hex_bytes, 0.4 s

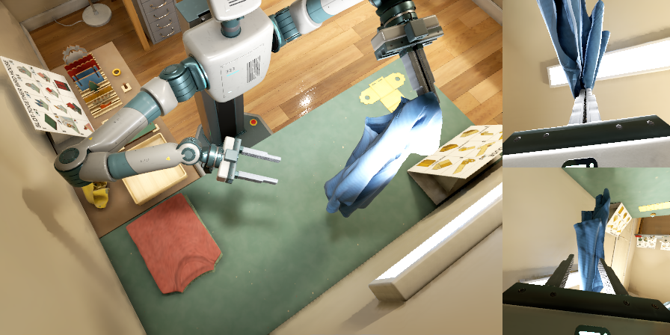R 78 958 354, 97 20 -15, 16 0 99, 60. L 372 600 374, 32 28 -91, 94 0 33, 3. Base. Camera 1452, 1 94 35, 100 -1 0

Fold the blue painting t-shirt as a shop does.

7F48077FF80080080087A7FE8037E4800800800F57800800800
